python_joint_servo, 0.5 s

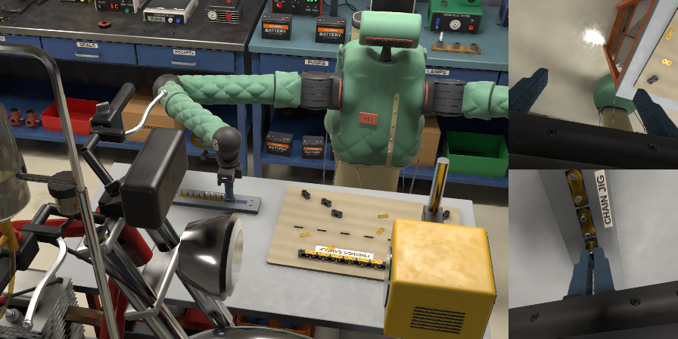R joints 108 82 -96 121 -83 98 -48, 587 -491 47, 0 0 -100, -100 6 0, 5. L joints 115 66 -83 106 110 -115 45, 647 425 279, 0 0 -100, 0 -100 0, 110. Torso joints 482. Base. Camera 2142 -200 1342, -79 -11 -60, -12 99 -1
right.servo_j([1.880, 1.439, -1.679, 2.117, -1.440, 1.710, -0.829])
right.gripper.move(0.005)
left.servo_j([2.012, 1.143, -1.447, 1.848, 1.913, -2.011, 0.793])
left.gripper.move(0.110)
torso.move(0.482)
base.move(0.000, 0.000, 0.000)

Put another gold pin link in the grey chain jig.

right.servo_j([1.875, 1.439, -1.680, 2.118, -1.443, 1.706, -0.821])
right.gripper.move(0.000)
base.move(0.000, 0.000, 0.001)
